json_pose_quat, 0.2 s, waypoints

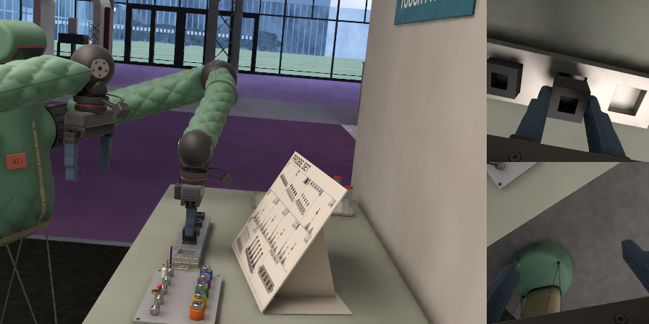R 599 -374 1094, 0 0 -100, 0 -100 0, 110. L 690 -45 900, 0 0 -100, 31 -95 0, 35. Base. Camera 1300 -1466 1375, -32 93 -19, 94 34 8
{"right": {"position": [0.599, -0.374, 1.094], "rotation": [0.001, -1.000, 0.000, 0.000], "gripper": 0.110}, "left": {"position": [0.690, -0.045, 0.900], "rotation": [0.002, -0.988, -0.155, -0.001], "gripper": 0.035}, "base": [0.000, 0.000, 0.000]}

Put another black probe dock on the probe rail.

{"left": {"position": [0.690, -0.044, 0.890], "rotation": [-0.001, -0.988, -0.155, 0.002], "gripper": 0.025}}
